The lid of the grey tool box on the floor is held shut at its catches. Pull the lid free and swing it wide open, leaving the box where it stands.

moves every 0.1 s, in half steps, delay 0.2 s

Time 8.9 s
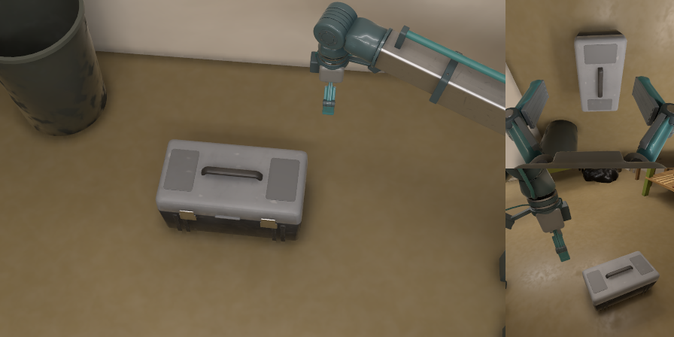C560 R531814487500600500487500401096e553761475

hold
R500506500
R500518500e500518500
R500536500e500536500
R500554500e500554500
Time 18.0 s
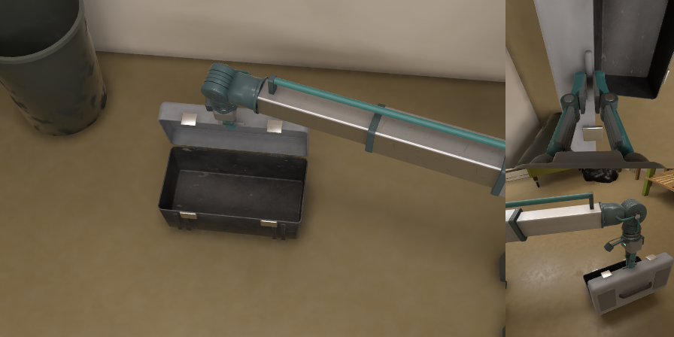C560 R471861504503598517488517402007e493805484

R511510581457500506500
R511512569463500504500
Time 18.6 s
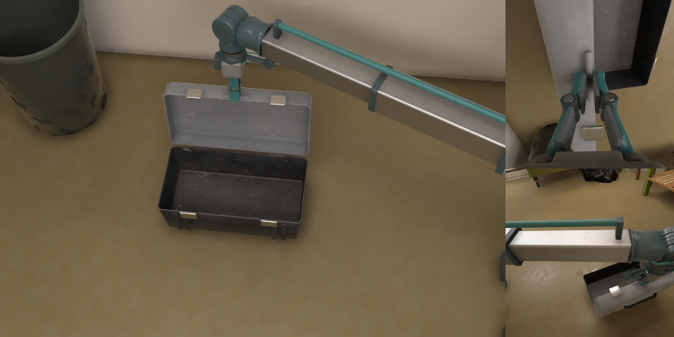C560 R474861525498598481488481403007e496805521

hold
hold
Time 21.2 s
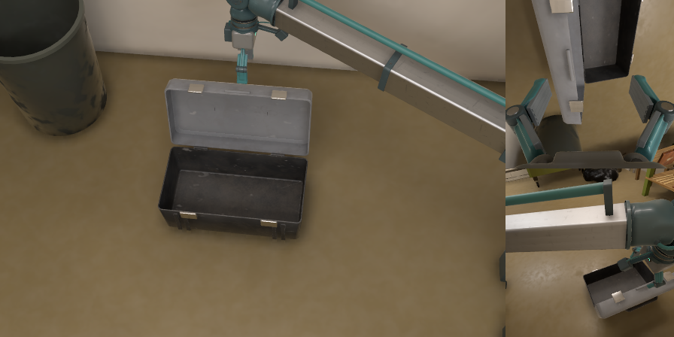C560 R483835523497597475488475404095e505783523

R506490494
hold
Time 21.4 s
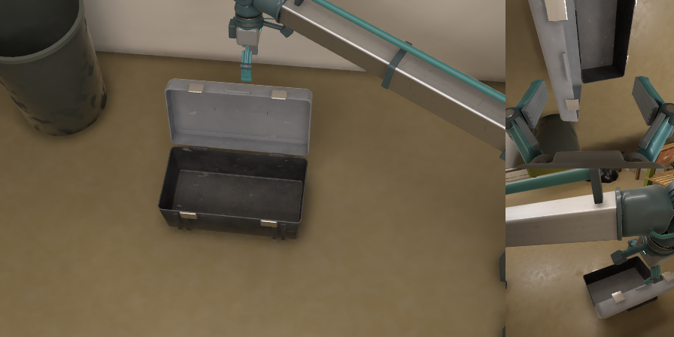C560 R485831521497597475488475404095e508779521

hold
hold
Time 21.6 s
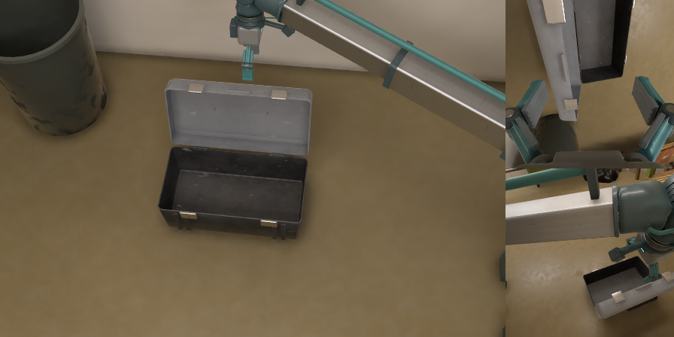C560 R486830521497597475488475404095e508778520

hold
hold
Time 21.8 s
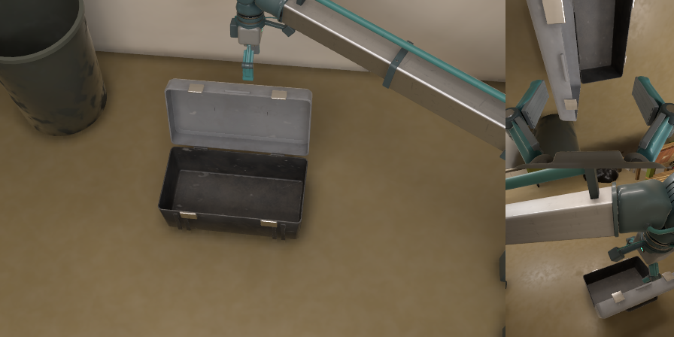C560 R486829521497597475488475404095e508777520

hold
hold
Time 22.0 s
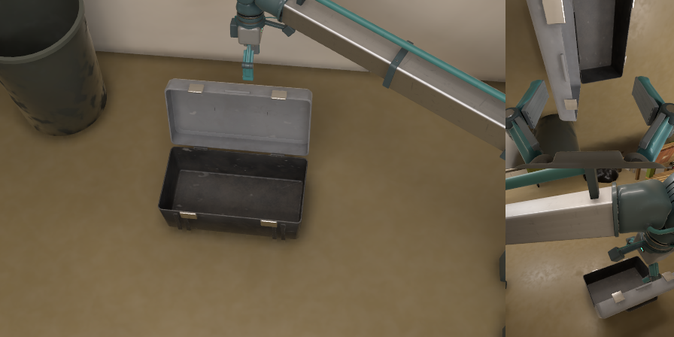C560 R486829521497597475488475404095e508777520

hold
hold
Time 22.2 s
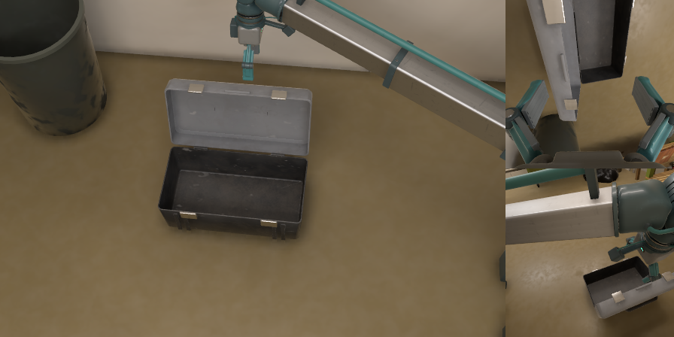C560 R486829521497597475488475404095e508777520

hold
hold
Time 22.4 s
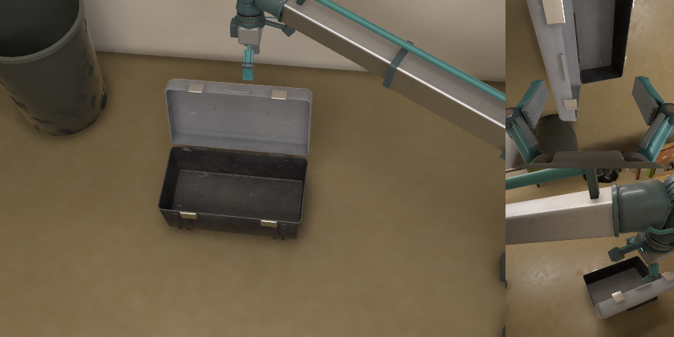C560 R486829521497597475488475404095e508777520

done
